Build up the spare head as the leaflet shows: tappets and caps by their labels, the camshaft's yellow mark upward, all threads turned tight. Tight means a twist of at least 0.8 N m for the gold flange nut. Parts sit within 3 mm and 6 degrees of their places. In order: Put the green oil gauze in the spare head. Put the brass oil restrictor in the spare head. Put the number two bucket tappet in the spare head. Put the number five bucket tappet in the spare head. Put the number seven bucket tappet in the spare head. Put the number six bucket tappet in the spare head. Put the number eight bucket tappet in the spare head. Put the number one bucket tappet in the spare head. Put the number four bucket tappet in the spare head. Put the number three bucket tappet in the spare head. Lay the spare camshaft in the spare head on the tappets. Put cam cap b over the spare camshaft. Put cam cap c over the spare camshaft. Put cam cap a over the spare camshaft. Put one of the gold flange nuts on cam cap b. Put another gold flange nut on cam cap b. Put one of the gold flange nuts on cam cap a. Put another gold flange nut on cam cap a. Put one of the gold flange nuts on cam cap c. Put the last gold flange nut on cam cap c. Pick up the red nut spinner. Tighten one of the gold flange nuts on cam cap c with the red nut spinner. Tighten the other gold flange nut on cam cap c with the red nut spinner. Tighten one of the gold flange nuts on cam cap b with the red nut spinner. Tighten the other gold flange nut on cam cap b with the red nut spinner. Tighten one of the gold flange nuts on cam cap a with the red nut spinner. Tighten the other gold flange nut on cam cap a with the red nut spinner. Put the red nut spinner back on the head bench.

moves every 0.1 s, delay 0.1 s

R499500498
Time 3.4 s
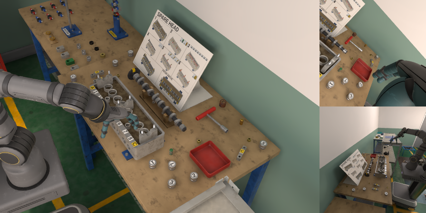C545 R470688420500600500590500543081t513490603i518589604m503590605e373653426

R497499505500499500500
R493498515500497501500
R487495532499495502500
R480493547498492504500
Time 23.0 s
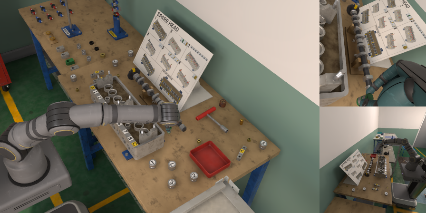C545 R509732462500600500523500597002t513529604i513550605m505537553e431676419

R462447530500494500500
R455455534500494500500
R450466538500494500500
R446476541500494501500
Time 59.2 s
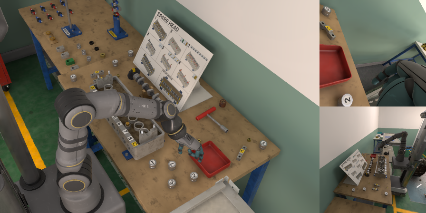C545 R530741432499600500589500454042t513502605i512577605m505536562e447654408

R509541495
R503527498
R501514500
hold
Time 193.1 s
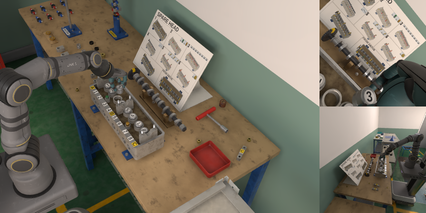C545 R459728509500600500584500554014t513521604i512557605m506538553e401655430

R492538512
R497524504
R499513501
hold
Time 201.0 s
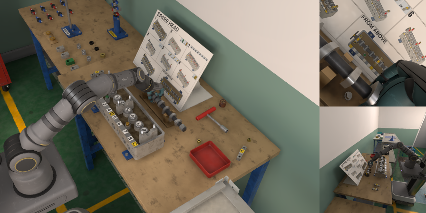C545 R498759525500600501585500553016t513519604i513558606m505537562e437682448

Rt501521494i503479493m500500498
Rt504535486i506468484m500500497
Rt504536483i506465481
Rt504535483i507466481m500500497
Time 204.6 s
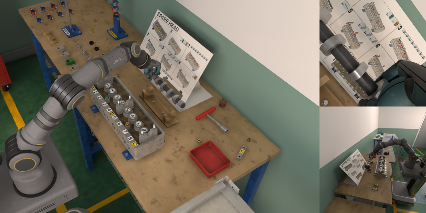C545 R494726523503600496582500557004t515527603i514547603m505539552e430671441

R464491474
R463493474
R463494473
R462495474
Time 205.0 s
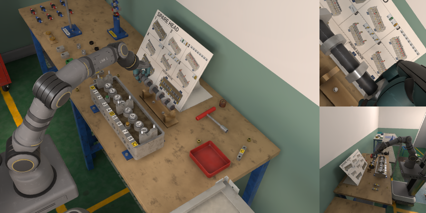C545 R483724516504600496582499557004t515527603i514547603m505539552e421663434

R463496474
R464497475
R468500476
R472505480
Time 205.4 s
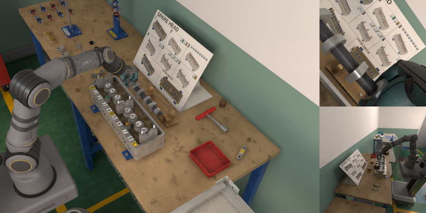C545 R471724508504600496582499557004t515527603i514547603m505539551e408656429

R480511485500500501500
R487515490
R493517494
R497516497
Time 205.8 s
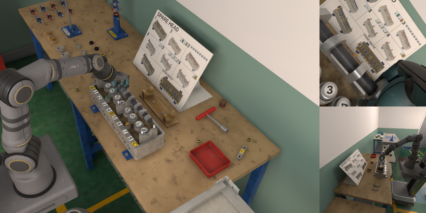C545 R463729503504600495582500557004t515527603i514547603m505539551e399654428

R499510499
hold
hold
hold
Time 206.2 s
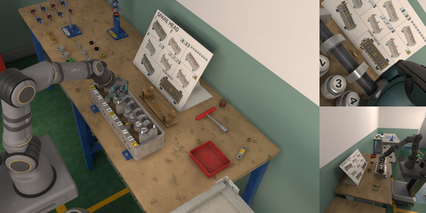C545 R463734503503600495582500557004t515527603i514547603m505539551e401655428

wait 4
R501495500
hold
hold
hold
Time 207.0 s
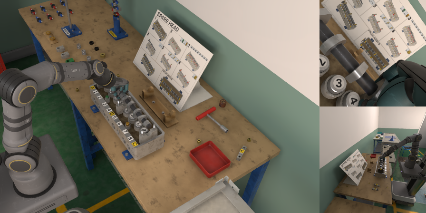C545 R463734503503600495582500557004t515527603i514547603m505539551e401655428

hold
R501499500502499501500
R501503500504499502500
R502508499
R501511499
R501512500
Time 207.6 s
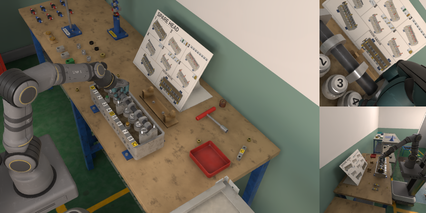C545 R463736503502600498581500558004t515527603i514547603m505539551e402655428

R500511500
R499509500
R499507500
R500503500
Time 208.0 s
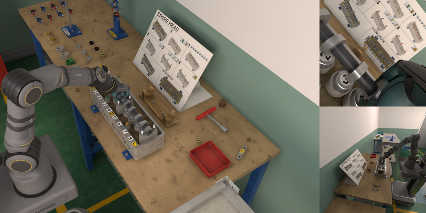C545 R463741503502600499581500558004t515526603i514547603m505539551e405655429

hold
R501503499500500501500
hold
hold
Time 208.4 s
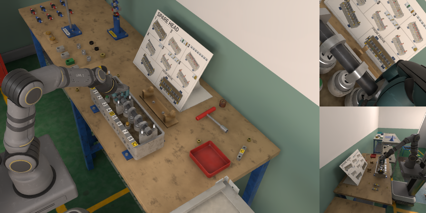C545 R463741503502600499581499558004t515526603i514546602m505539551e405656429

hold
R501495500500500500500
hold
hold
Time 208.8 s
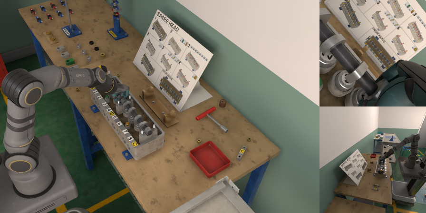C545 R463741503501600499581499558004t515526603i514546602m505539551e405656429

hold
R500495499
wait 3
Rt502531485i505476486
R500500500t501516495i502487495
Rt500499500i500499500m500500501
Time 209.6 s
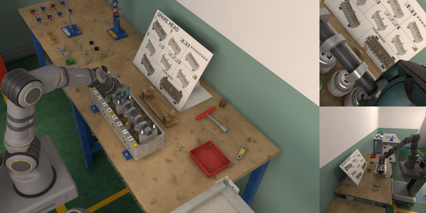C545 R463741503502600499581499558004t515526603i514547603m505539551e405655429

Ri500501500
Rt500499500i500501500
Ri500499499m500500499
Rt500500499i501499499m500500501
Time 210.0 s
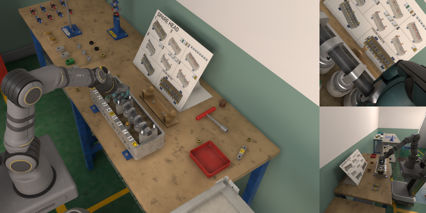C545 R463741503502600500581499558012t515521604i513553604m505539552e405655429

Rt499493500i500509501m500500502
Rt498485500i500518501m500498505
Rt498484500i500522500m500498507
Rt499491500i500512500m500498510
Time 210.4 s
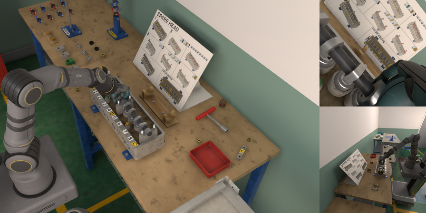C545 R463741503502600499581499558022t514515604i513560605m506539554e405655429

Ri500504500m499499509
Rm499500508
Rt500501501m499501507
Ri500499500
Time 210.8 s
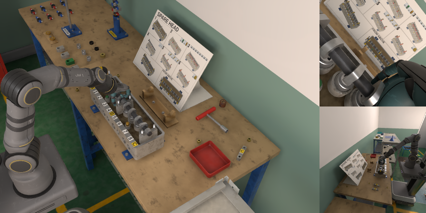C545 R463740503502600499581499558035t513506604i513572605m505536563e405655429

R501504499
R501507499
hold
R501505499
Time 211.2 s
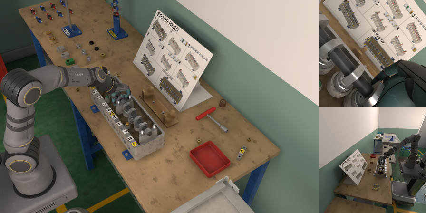C545 R463740503502600500581498558034t513507605i513572605m505536564e405655429

R500504499499500501500m500501503
R500502499m500500502
R500500499
R500498499m500500501
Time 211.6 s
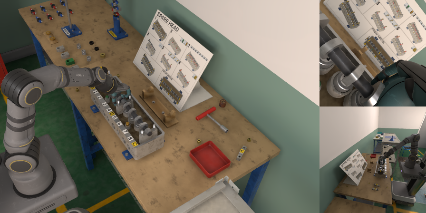C545 R463741503502600499581499558035t513507605i513572605m505537564e405656429

R500493499
R500486499500501501500
R500478499501502501500
R501472499501504501500m500500498
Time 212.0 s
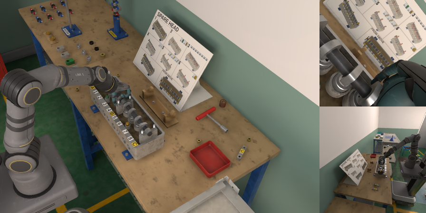C545 R463739503501600499582500558035t513507605i513572605m505537565e404655429

R501470499
R501471499501503501500m500500498
R500478500
R500486500m500500499
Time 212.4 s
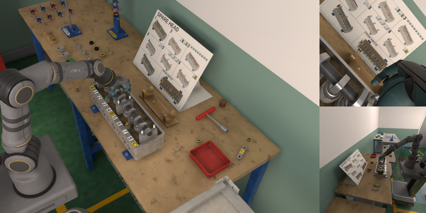C545 R463729503500600500584500555035t513507605i513572605m505537563e398654428

R500494500500501500500
hold
hold
hold
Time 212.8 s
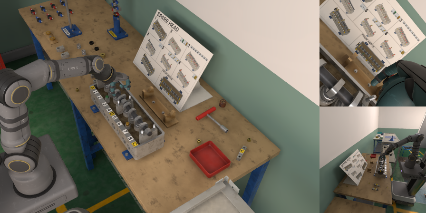C545 R463727503500600500584500554035t513507605i513572605m505537563e397654427

hold
hold
hold
R502500500
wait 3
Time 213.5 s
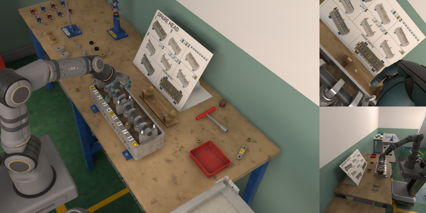C545 R463727503500600500584500554035t513507605i513572605m505537562e398654428

R500501500t500499499i500498500
R497503505t500503499i500494500
R493506510t500504500
R491509513t500505500i500495500
R490513514t500505500i500495500
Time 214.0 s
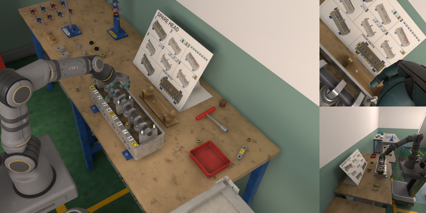C545 R463728504500600500584500554031t513509604i513567605m505537562e399654428

R493516510
R496519506500500501500t500504500i500495500
R499520502t500504500
R500518501t499504500i499496500
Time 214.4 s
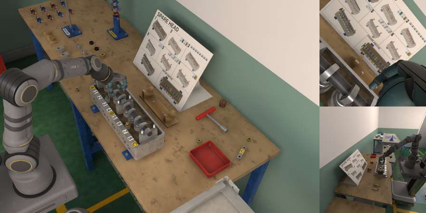C545 R460733508500600500584500554023t513514604i513562605m505537562e403655429

R500513500t499504500i499496500
Rt500504500i500496500
Rt500504500i500496500
Rt500504500i500496500
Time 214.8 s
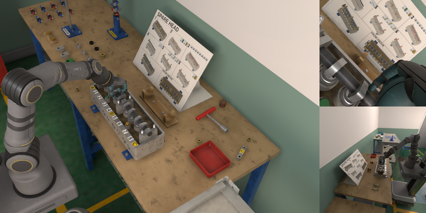C545 R460737508500600500584500554016t513519604i513558605m505537562e405656430

Rt500504500i500496500
Rt500504500i500496500
Rt500504500i500496500
Rt500504500i500501500
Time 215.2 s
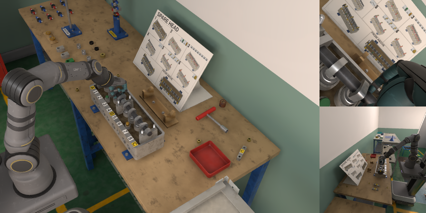C545 R460737508500600500584500554011t513522604i513554605m505537562e405656430

Rt500504500i500501500
Rt500505499i501494499
Rt501517494i503480493m500500498
R501500500t503528487i505470486m500500497
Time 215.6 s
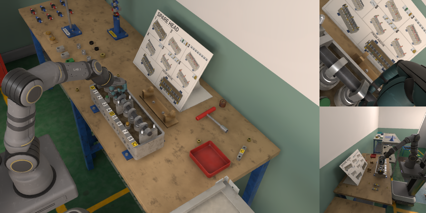C545 R460737508500600500584500554007t513525605i513553606m505537562e405656430

Rt504531484i507468482
Rt504532484i507468482m500500497
hold
Rm500500497
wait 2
R501500499502500497500m500500498
R500500499503500495500
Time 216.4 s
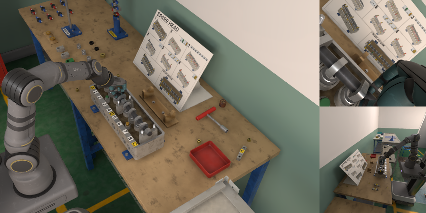C545 R460737508500600500584500554005t513527604i513552605m505537557e405656430

R500500499504500493500
R500500499504500493500m500500498
R500500499504500495500
hold
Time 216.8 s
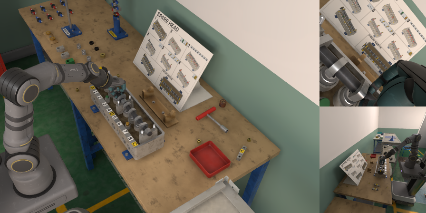C545 R460737508506600503584493554005t513527604i513551605m505537555e402655430

Rm500501498
R500500500500500500500
hold
hold
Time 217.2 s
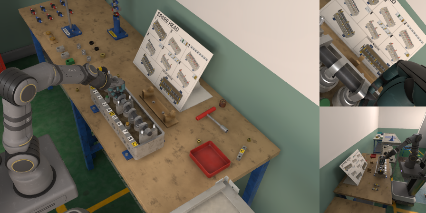C545 R460737508508599506584490553005t513527604i513552605m505538553e401655430

Rt503525489i505475488
Rt501509497i502491497
Rt500499500i500501500
Rt500499500i500501500
R501500500t500498500i500501500
Rt500498500i500501500
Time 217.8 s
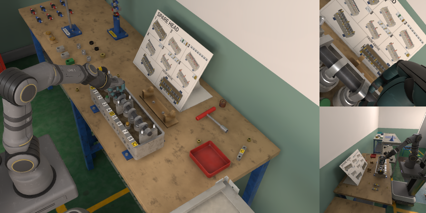C545 R460737508508600505584490553009t513524604i513554606m505538552e401655430

Rt500494500i500505500m500500502
Rt501488500i500512500m500498503
Rt500485500i500515500m500498506
Rt500487500i500513500m500499506
Rm500500505
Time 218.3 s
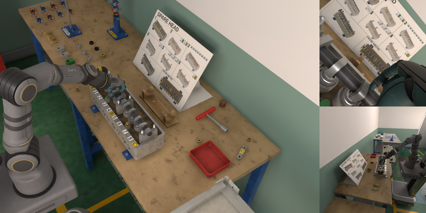C545 R460737508508600505584490553026t513512604i513567606m505536557e401655430

Rm500501504
Rm500500503
hold
hold
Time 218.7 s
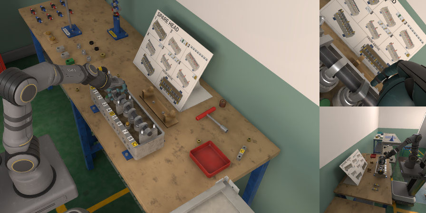C545 R460737508508600505584490553035t513507604i513571606m505536562e401655430

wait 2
R501498499
R501496499
R501494499
R501493500
R502491498500500501500
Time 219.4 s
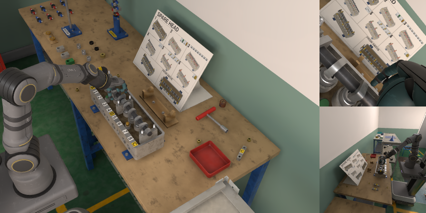C545 R460736508508600505584490554035t513507604i513572606m505536562e400655429

R503489496499500502500
R507484491498500504500
R509481488496500505500
R510479487496500506500
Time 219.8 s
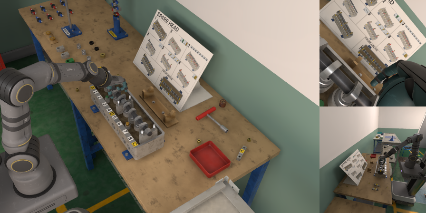C545 R460733507507600505584492554035t513507604i513572606m505536562e399654429

R509480488496500506500
R506486492
hold
hold
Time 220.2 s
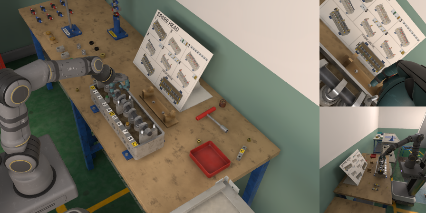C545 R463727503501600501584499554035t513507604i513572606m505536562e397654428

hold
hold
R501490500t500497500i500503500
R499481502t500492500i500509500
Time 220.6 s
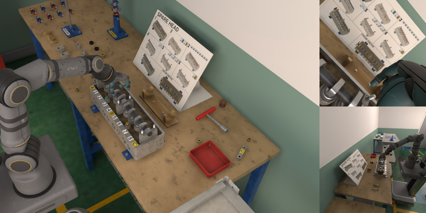C545 R463726503500600500584500554035t513507604i513572606m505536562e397654428

R494469512500501500500t500487500i500514499
R486465526500502500500t500486499i500514498
R477469543500503500500
R471478555500504500500
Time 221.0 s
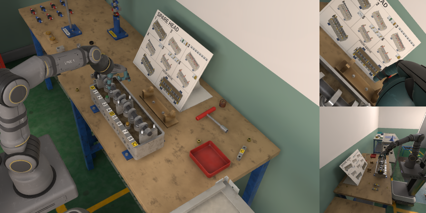C545 R460718507500600500585500553056t512493604i513586605m505536562e396654428

R467490562500504500500i500501500
R466500565500504500500
R466509565501504500500
R466517565501504500500e528529553
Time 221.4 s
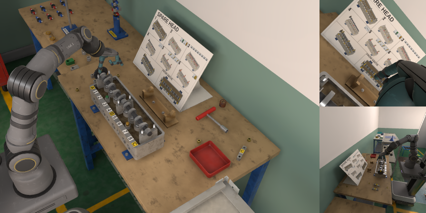C545 R451714527499600499587501549060t512490603i513589604m505536562e407657435

R466525563501504500500e519534557
R468531560501504500500e510538559
R470539556500504499500e501540558
R472546552500504499500e495543555
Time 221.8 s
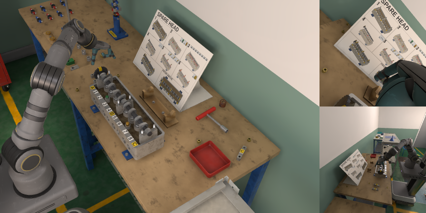C545 R441722547499600500589501545059t512490603i513588604m505536562e415667452

R475554546500503499500
R478560539501503500500
R483565530501503500500
R488566521501503500500
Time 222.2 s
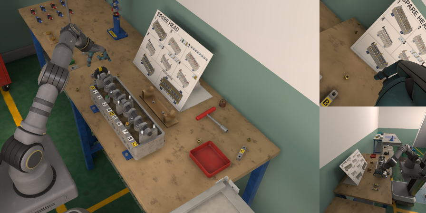C545 R432741563499600499591501541059t512490603i513588604m505536562e412684472

R494559512501503500500
R497547506
R499529502
hold
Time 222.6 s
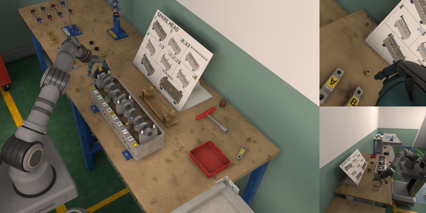C545 R431758566500600500592501538059t512490603i513588604m505536562e411692477

hold
hold
hold
hold
R501508500t500504501i500495501
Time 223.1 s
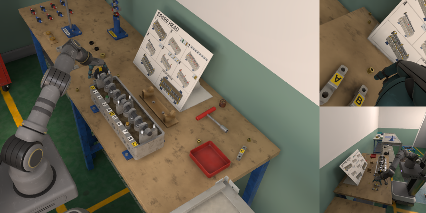C545 R431759566500600500592500538059t512490603i513588604m505536562e411693477

R501517500t500513503i500492503
R501523500t500504501i500499500
R501522500i500499500
R501515499i500501500
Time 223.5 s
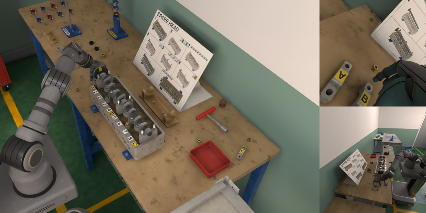C545 R431765566499600500592501538051t512497605i513584605m505536562e411695478

hold
hold
hold
hold
Rt500503500i500499500
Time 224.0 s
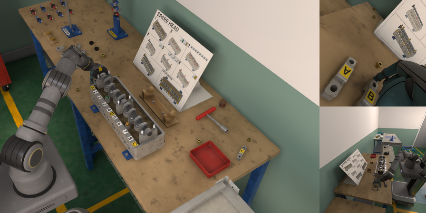C545 R431767566499600500592500538052t513495605i513584606m505536562e411696479

Rt500505500i500497500
hold
Rt500504500i500497500
Rt500504500i500496500
Rt500501500i500499500
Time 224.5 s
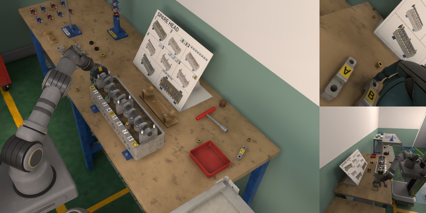C545 R431767566499600500592501538046t513500605i513580606m505536562e411696479

Rt500505501i500496501m500500499
Rt500510501i500491501m500500497
hold
Rm500500497
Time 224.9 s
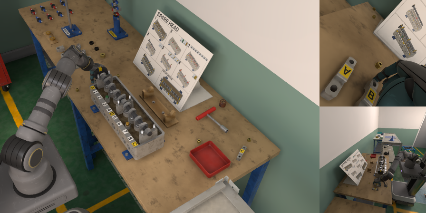C545 R431767566499600500592501538044t513501605i513579606m505536560e411696479

Rm500500497
hold
Rm500500497
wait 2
Rt501515500i501486501m500501498
Rt501519500i501482501
Rt501520500i501481501m500501498
R500497500t501520499i501480500
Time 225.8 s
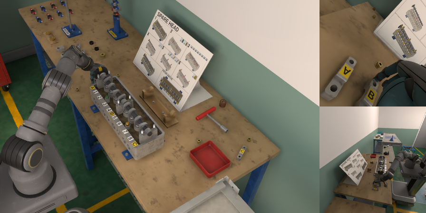C545 R431767566499600500592501538044t513502605i513579606m505537554e411696479

R500490500
R500480499
R502465498500499499500e502486493
R503452496500498500500e504480489
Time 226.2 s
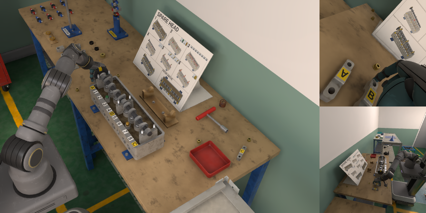C545 R431763566499600500592500538044t513501605i513578606m505538553e411695478

R505441492500498500500e506474484
R507434487500497500500
R510432480500497500500
R514432475500497500500
